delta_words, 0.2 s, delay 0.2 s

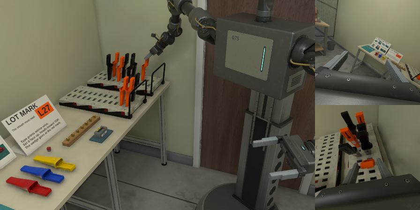R -94 646 1863, -68 68 29, 39 0 92, 53. L 287 535 623, -99 7 -9, -10 -16 98, 110. Base. Camera 871, -2 49 87, 100 4 0

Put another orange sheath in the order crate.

R left 1 down 2 near 1 tipaway 0 close 53 L near 1 B500500500
